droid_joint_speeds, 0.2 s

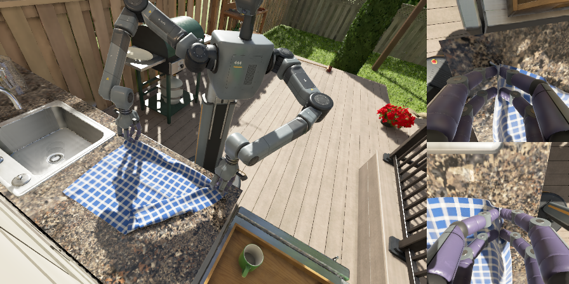R joints 53 140 -102 122 -81 45 18, 154 -580 57, 0 0 -100, -72 69 0, 0, tips 22 -6 176, 22 12 177, -22 11 177, -22 -7 176. L joints 81 9 -99 79 -102 69 18, 545 -181 56, 12 -13 -98, 56 -81 18, 0, tips 22 9 177, 22 -10 177, -22 -8 177, -22 12 176. Torso joints 772. Camera 1010 -460 864, -66 28 -69, 26 96 14

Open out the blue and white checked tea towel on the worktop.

[0.02, 0.05, 0.40, -0.12, 0.29, 0.47, -0.09, 1.00, 0.000, 0.000, 0.000, 0.000, 0.000, 0.000, 0.000, 0.000, 0.000, 0.000, 0.000, 0.000, 0.11, 0.21, 0.14, 0.29, -0.21, -0.35, 0.26, 1.00, 0.000, 0.000, 0.000, 0.000, 0.000, 0.000, 0.000, 0.000, 0.000, 0.000, 0.000, 0.000, -0.006]
